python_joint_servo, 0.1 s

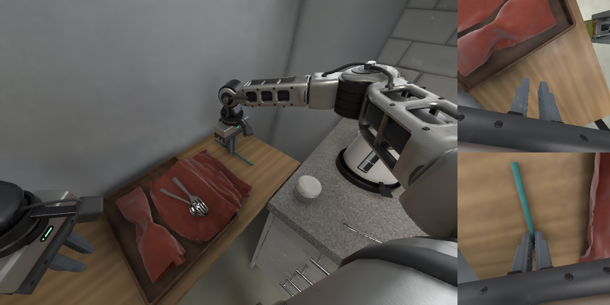R joints 86 35 -101 76 -90 76 18, 525 -207 15, 0 0 -100, -40 92 0, 7. L joints 105 55 -105 140 -86 82 -27, 281 172 113, 0 0 -100, -93 36 0, 16. Torso joints 473. Base. Head -22 45. Camera 115 -31 439, 66 -27 -71, -37 -93 0
right.servo_j([1.496, 0.613, -1.769, 1.334, -1.574, 1.323, 0.319])
right.gripper.move(0.007)
left.servo_j([1.831, 0.954, -1.826, 2.449, -1.504, 1.430, -0.472])
left.gripper.move(0.016)
torso.move(0.473)
base.move(0.000, 0.000, 0.000)
head.move(-0.384, 0.785)

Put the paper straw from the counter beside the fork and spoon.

right.servo_j([1.508, 0.617, -1.764, 1.342, -1.569, 1.337, 0.321])
right.gripper.move(0.006)
head.move(-0.383, 0.785)
